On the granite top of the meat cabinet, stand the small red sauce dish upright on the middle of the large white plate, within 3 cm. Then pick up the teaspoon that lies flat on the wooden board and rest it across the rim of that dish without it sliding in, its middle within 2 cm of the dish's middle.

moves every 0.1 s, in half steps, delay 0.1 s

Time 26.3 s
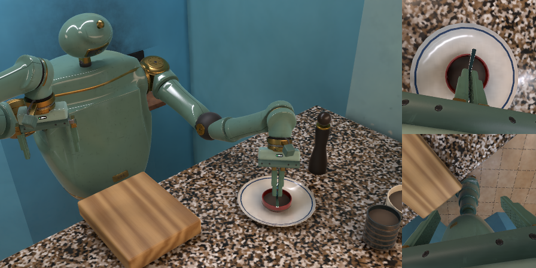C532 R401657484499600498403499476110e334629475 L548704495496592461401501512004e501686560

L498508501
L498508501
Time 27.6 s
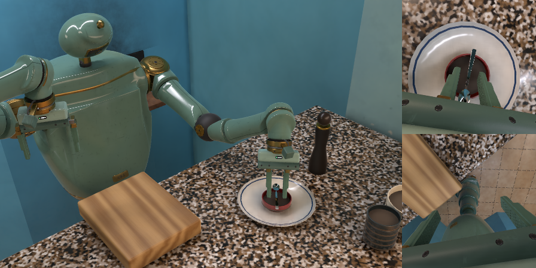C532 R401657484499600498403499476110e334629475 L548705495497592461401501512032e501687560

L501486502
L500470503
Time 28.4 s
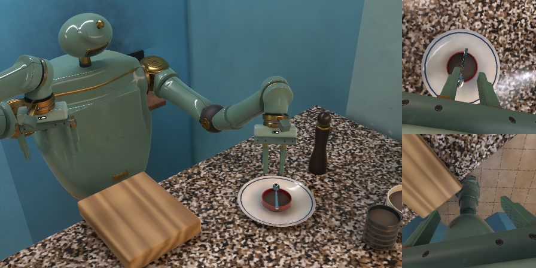C532 R401657484499600498403499476110e334629475 L544686499497592461401502511032e505680562

L489484512
L495498504
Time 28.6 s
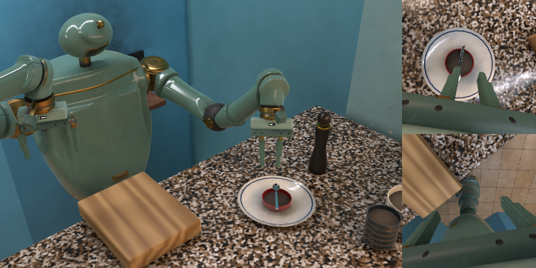C532 R401657484499600498403499476110e334629475 L543682501498592460401502511032e508680564

hold
hold
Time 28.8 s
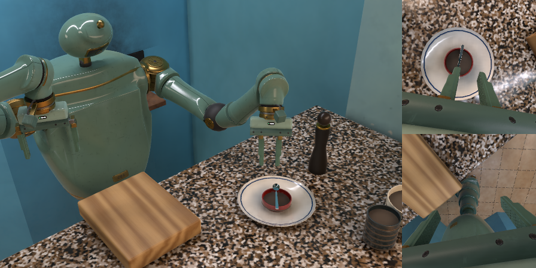C532 R401657484499600498403499476110e334629475 L542682501497592460401502511032e508680565

hold
hold
hold
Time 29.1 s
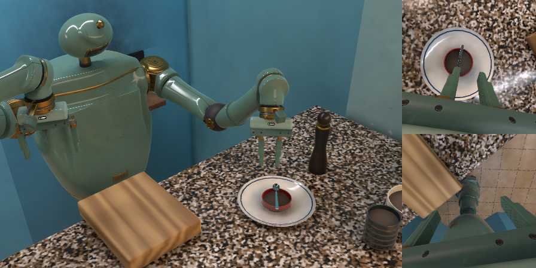C532 R401657484499600498403499476110e334629475 L542683501497592461401501511032e508680565

L501500502
hold
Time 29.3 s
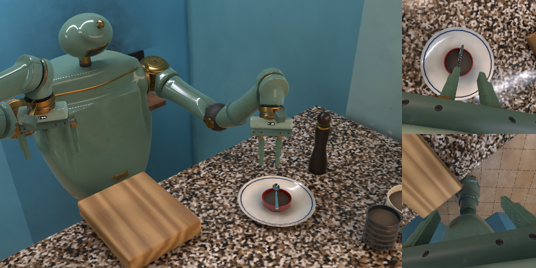C532 R401657484499600498403499476110e334629475 L542683502497592460401501511032e508680565

hold
hold
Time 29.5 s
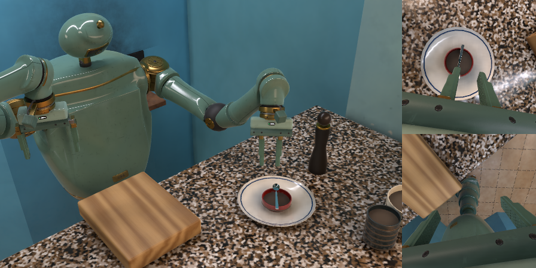C532 R401657484499600498403499476110e334629475 L543683502497592460401501511032e508680565

hold
hold
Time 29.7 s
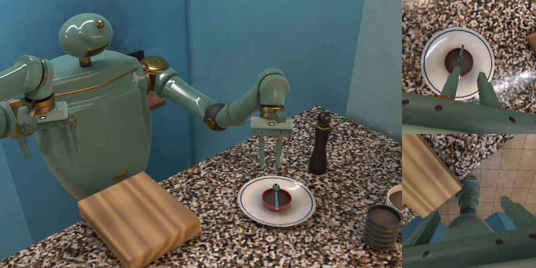C532 R401657484499600498403499476110e334629475 L543683502497592460401501511032e508680565

hold
hold
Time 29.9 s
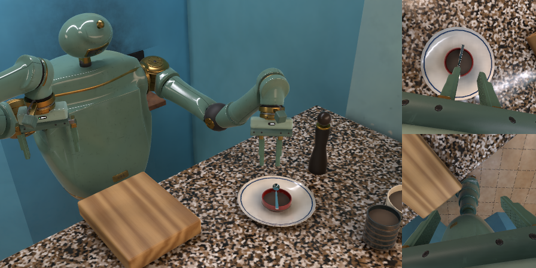C532 R401657484499600498403499476110e334629475 L543683502497592460401501511032e508680565

done
